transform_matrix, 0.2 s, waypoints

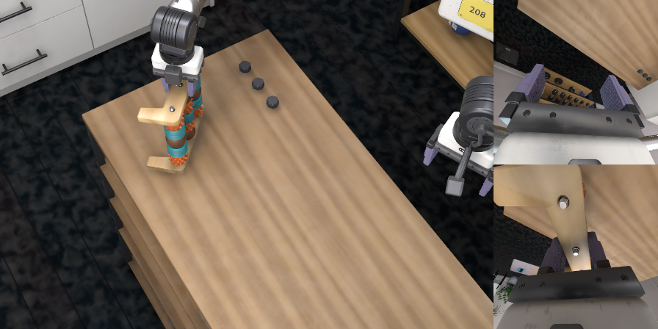R 535 -503 203, 0 0 -100, -40 92 0, 40. L 508 89 385, 0 0 -100, 0 -100 0, 94. Camera 1292 206 1516, -44 -31 -85, -58 81 0
right matrix: -0.917 -0.399 0.001 0.535 -0.399 0.917 -0.002 -0.503 0.000 -0.003 -1.000 0.203; gripper: 0.040
left matrix: 1.000 0.000 0.000 0.508 0.000 -1.000 0.000 0.089 0.000 0.000 -1.000 0.385; gripper: 0.094

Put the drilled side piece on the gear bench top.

right matrix: -0.835 -0.550 0.001 0.535 -0.550 0.835 -0.002 -0.503 0.000 -0.003 -1.000 0.203; gripper: 0.028
left matrix: 1.000 0.002 0.000 0.508 0.002 -1.000 0.000 0.089 0.000 0.000 -1.000 0.385
